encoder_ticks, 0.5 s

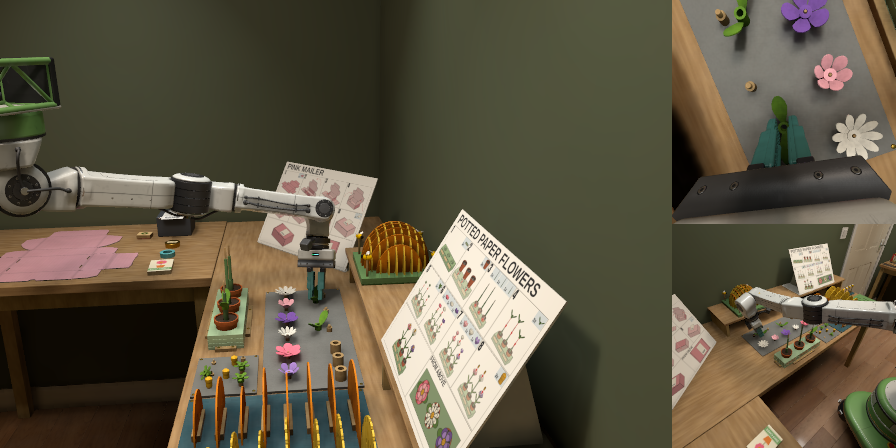R joints 30 79 92 32 75 85 107, 785 -470 806, -34 -8 -94, -22 98 0, 15. Torso joints 374. Base. Camera -579 -1016 1445, 90 32 -29, 33 -94 -1
2390,2943,3095,2412,2898,3014,3271,15,374,0,0,2048

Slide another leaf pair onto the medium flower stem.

2361,2962,3101,2473,2891,3019,3236,13,374,0,0,2048
